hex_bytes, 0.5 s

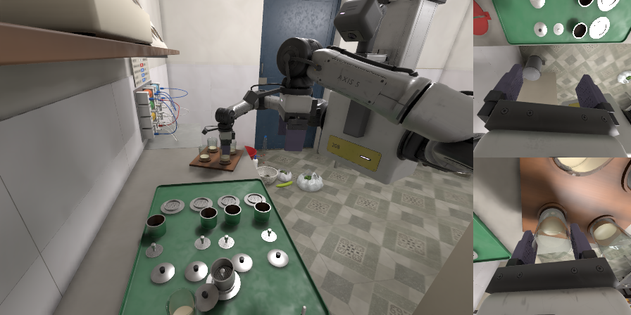R -48 439 1014, 0 100 0, -17 0 99, 59. L 131 177 489, 0 100 0, 4 0 100, 94. Base. Camera 1329, 1 43 90, 100 -2 0

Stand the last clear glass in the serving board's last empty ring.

7FF7FF891800800800789800800800800800800000800800800
